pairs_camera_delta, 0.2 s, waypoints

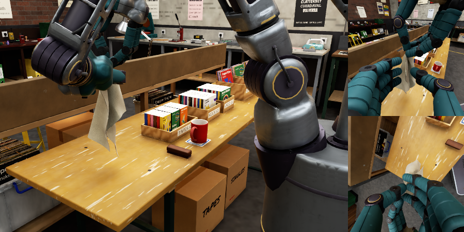R -216 -194 1012, -35 87 35, 92 38 -1, 0, tips 0 -12 231, 37 1 232, 0 12 237, -37 1 232. L -235 -116 945, -1 -2 100, 100 1 1, 26, tips 0 29 232, 37 -25 235, 0 -26 235, -37 -28 234. Camera 580, 1 -94 -33

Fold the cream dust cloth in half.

R: position x=+0 y=+0 z=+0 rotation rx=-0.1 ry=+0.1 rz=+0.0 grip=+1 thumb thumb_x=+0 thumb_y=+10 thumb_z=-5 index index_x=+0 index_y=+0 index_z=+0 middle middle_x=+0 middle_y=-15 middle_z=-6 ring ring_x=+0 ring_y=+0 ring_z=+0 | L: position x=+0 y=+0 z=+0 grip=-9 thumb thumb_x=+0 thumb_y=-5 thumb_z=+0 index index_x=+0 index_y=+5 index_z=+0 middle middle_x=+0 middle_y=+5 middle_z=+0 ring ring_x=+0 ring_y=+4 ring_z=+0
